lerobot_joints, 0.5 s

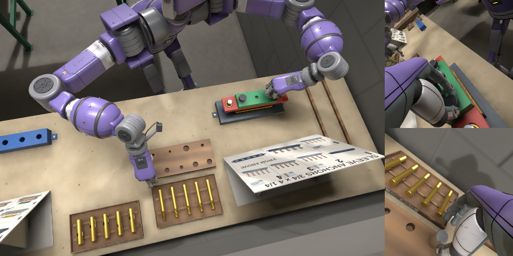R joints 145 82 -104 119 -115 75 -120, 504 -372 81, 0 0 -100, 94 -35 0, 41, tips 15 19 124, 24 75 125, 6 75 125, -10 40 66. L joints 133 42 -86 74 131 -98 -81, 521 173 136, 0 0 -100, 49 87 0, 11, tips 18 -33 124, 24 -62 125, 5 -58 124, -10 -43 56. Torso joints 323. Base. Camera 657 -340 920, -23 21 -95, 56 82 4
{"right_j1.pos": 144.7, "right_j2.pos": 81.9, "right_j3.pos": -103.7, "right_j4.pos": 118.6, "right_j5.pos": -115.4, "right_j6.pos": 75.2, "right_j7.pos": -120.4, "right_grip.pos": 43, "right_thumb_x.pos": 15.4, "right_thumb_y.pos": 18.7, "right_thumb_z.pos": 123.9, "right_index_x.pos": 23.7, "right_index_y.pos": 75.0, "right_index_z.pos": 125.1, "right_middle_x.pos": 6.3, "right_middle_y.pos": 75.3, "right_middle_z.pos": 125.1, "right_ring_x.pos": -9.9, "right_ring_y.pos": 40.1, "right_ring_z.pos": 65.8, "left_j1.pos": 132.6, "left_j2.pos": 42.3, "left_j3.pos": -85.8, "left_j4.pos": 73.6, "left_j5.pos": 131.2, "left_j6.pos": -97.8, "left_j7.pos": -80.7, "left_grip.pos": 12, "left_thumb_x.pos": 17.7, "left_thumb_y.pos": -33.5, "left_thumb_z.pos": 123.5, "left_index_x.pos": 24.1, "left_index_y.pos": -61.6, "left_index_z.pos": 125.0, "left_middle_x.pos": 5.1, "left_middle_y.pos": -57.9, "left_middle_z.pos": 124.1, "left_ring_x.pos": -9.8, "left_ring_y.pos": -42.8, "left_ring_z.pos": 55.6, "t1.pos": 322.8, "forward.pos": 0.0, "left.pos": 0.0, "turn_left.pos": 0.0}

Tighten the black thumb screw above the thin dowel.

{"right_j1.pos": 144.7, "right_j2.pos": 82.0, "right_j3.pos": -103.7, "right_j4.pos": 118.7, "right_j5.pos": -115.4, "right_j6.pos": 75.2, "right_j7.pos": -120.4, "right_grip.pos": 43, "right_thumb_x.pos": 15.5, "right_thumb_y.pos": 18.7, "right_thumb_z.pos": 123.9, "right_index_x.pos": 24.0, "right_index_y.pos": 75.3, "right_index_z.pos": 125.1, "right_middle_x.pos": 6.3, "right_middle_y.pos": 75.4, "right_middle_z.pos": 125.0, "right_ring_x.pos": -9.9, "right_ring_y.pos": 40.2, "right_ring_z.pos": 65.0, "left_j1.pos": 132.6, "left_j2.pos": 42.0, "left_j3.pos": -85.8, "left_j4.pos": 73.6, "left_j5.pos": 131.2, "left_j6.pos": -98.4, "left_j7.pos": -81.2, "left_grip.pos": 14, "left_thumb_x.pos": 17.9, "left_thumb_y.pos": -32.3, "left_thumb_z.pos": 123.6, "left_index_x.pos": 24.1, "left_index_y.pos": -62.7, "left_index_z.pos": 125.1, "left_middle_x.pos": 5.0, "left_middle_y.pos": -58.8, "left_middle_z.pos": 124.1, "left_ring_x.pos": -9.8, "left_ring_y.pos": -42.5, "left_ring_z.pos": 55.9, "t1.pos": 322.8, "forward.pos": 0.0, "left.pos": 0.1, "turn_left.pos": 0.0}
